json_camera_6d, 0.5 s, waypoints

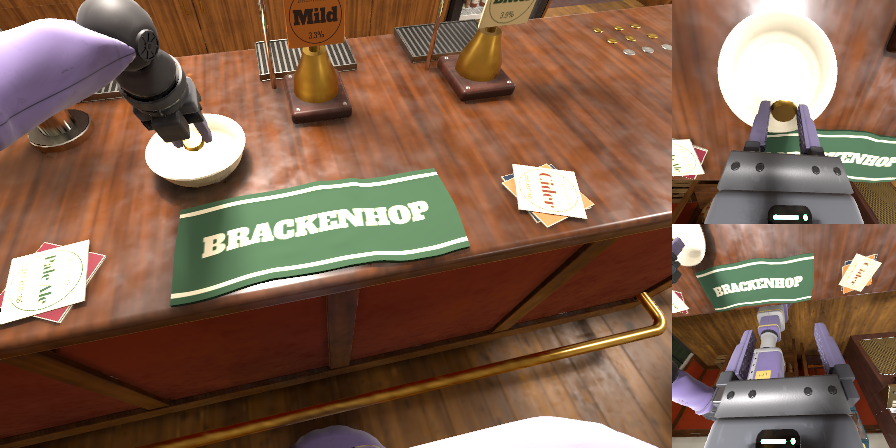R 70 -241 259, 0 58 82, 98 -17 12, 68. L -205 -125 493, -3 29 96, 98 -20 9, 31. Camera 408, 0 -58 -82
{"right": {"position": [0.070, -0.241, 0.259], "rotation": [-0.209, -0.798, 0.565, 0.978, -0.170, 0.121], "gripper": 0.068}, "left": {"position": [-0.205, -0.125, 0.493], "rotation": [-0.214, -0.937, 0.277, 0.976, -0.197, 0.087], "gripper": 0.031}}

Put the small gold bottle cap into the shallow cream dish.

{"right": {"position": [0.070, -0.240, 0.259], "rotation": [-0.209, -0.798, 0.565, 0.978, -0.171, 0.120], "gripper": 0.068}, "left": {"position": [-0.214, -0.129, 0.497], "rotation": [-0.215, -0.939, 0.268, 0.976, -0.198, 0.088], "gripper": 0.027}}
